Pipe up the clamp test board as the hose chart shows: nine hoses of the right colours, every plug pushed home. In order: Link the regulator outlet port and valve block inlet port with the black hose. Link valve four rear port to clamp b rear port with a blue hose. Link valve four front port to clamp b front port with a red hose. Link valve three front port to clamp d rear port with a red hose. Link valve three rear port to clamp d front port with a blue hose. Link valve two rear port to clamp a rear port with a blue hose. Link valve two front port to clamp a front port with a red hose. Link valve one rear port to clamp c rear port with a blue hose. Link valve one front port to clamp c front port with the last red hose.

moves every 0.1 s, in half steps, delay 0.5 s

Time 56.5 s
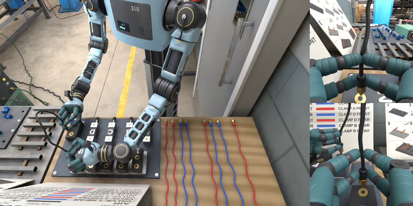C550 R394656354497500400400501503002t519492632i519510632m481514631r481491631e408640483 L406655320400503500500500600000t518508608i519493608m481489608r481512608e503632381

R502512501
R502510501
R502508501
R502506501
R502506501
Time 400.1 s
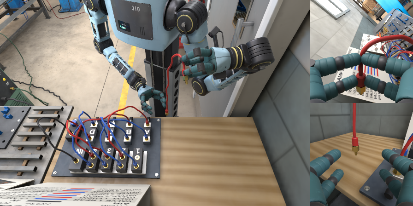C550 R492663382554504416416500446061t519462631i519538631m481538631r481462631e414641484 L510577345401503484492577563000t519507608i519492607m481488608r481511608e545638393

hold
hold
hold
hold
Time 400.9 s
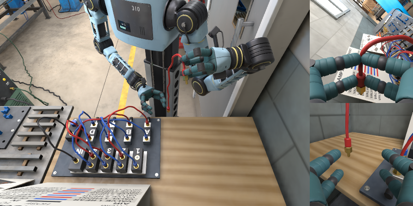C550 R492663382554504416416500446061t519462631i519538631m481538631r481462631e414641484 L510577345401503484492577563000t519507608i519492607m481488608r481511608e545638393

hold
hold
hold
hold
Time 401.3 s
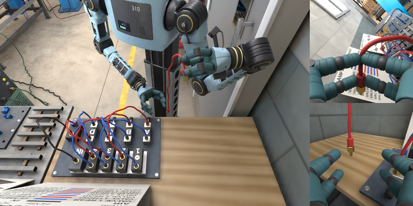C550 R492663382554504416416500446061t519462631i519538631m481538631r481462631e414641484 L510577345401503484492577563000t519507608i519492607m481488608r481511608e545638393

hold
hold
hold
hold
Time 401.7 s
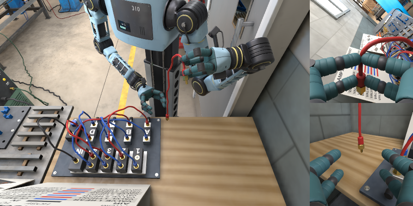C550 R492663382554504416416500446061t519462631i519538631m481538631r481462631e414641484 L510577345401503484492577563000t519507608i519492607m481488608r481511608e545638393

hold
hold
hold
hold
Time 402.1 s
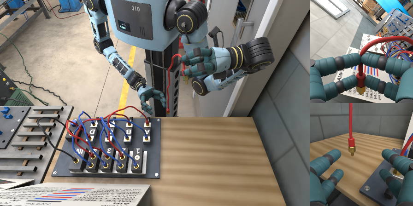C550 R492663382554504416416500446061t519462631i519538631m481538631r481462631e414641484 L510577345401503484492577563000t519507608i519492607m481488608r481511608e545638393

hold
hold
hold
hold
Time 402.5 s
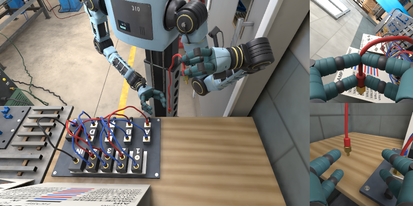C550 R492663382554504416416500446061t519462631i519538631m481538631r481462631e414641484 L510577345401503484492577563000t519507608i519492607m481488608r481511608e545638393

hold
hold
hold
hold
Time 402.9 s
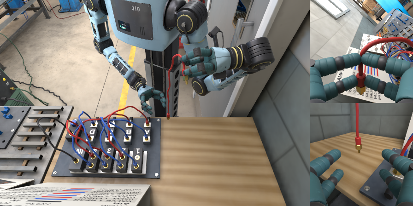C550 R492663382554504416416500446061t519462631i519538631m481538631r481462631e414641484 L510577345401503484492577563000t519507608i519492607m481488608r481511608e545638393

hold
hold
hold
hold
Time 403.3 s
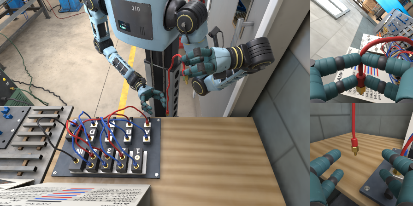C550 R492663382554504416416500446061t519462631i519538631m481538631r481462631e414641484 L510577345401503484492577563000t519507608i519492607m481488608r481511608e545638393

hold
hold
hold
hold
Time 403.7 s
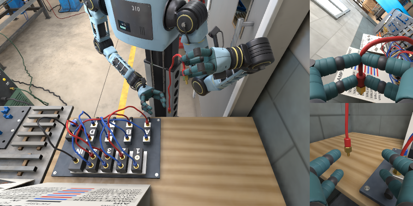C550 R492663382554504416416500446061t519462631i519538631m481538631r481462631e414641484 L510577345401503484492577563000t519507608i519492607m481488608r481511608e545638393

hold
hold
hold
hold
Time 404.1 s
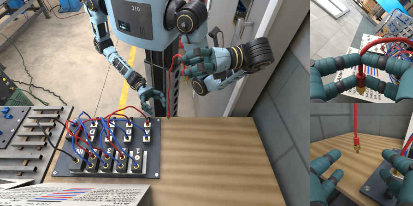C550 R492663382554504416416500446061t519462631i519538631m481538631r481462631e414641484 L510577345401503484492577563000t519507608i519492607m481488608r481511608e545638393

hold
hold
hold
hold
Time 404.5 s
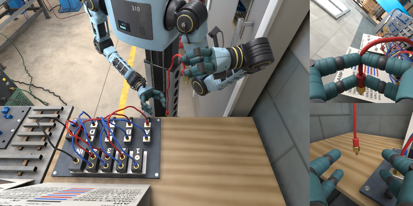C550 R492663382554504416416500446061t519462631i519538631m481538631r481462631e414641484 L510577345401503484492577563000t519507608i519492607m481488608r481511608e545638393

hold
hold
hold
hold
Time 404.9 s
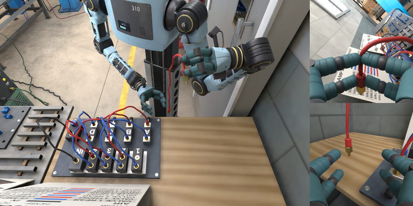C550 R492663382554504416416500446061t519462631i519538631m481538631r481462631e414641484 L510577345401503484492577563000t519507608i519492607m481488608r481511608e545638393

hold
hold
hold
hold
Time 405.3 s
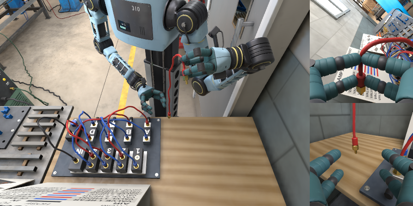C550 R492663382554504416416500446061t519462631i519538631m481538631r481462631e414641484 L510577345401503484492577563000t519507608i519492607m481488608r481511608e545638393

hold
hold
hold
hold
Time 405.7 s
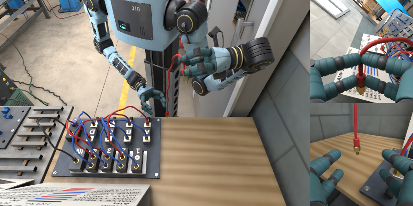C550 R492663382554504416416500446061t519462631i519538631m481538631r481462631e414641484 L510577345401503484492577563000t519507608i519492607m481488608r481511608e545638393

hold
hold
hold
hold
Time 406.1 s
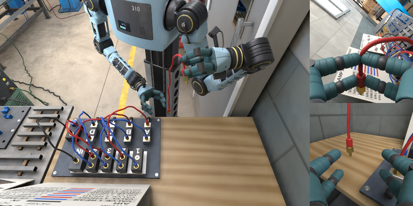C550 R492663382554504416416500446061t519462631i519538631m481538631r481462631e414641484 L510577345401503484492577563000t519507608i519492607m481488608r481511608e545638393

hold
hold
hold
hold
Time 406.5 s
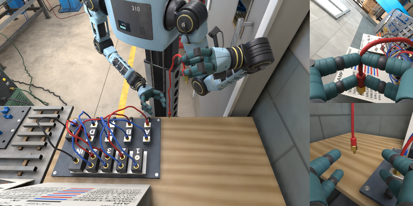C550 R492663382554504416416500446061t519462631i519538631m481538631r481462631e414641484 L510577345401503484492577563000t519507608i519492607m481488608r481511608e545638393

hold
hold
hold
hold
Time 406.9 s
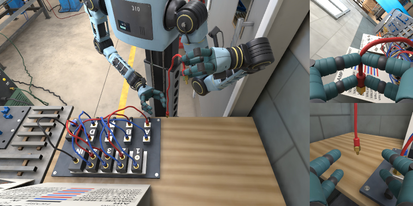C550 R492663382554504416416500446061t519462631i519538631m481538631r481462631e414641484 L510577345401503484492577563000t519507608i519492607m481488608r481511608e545638393

hold
hold
hold
hold
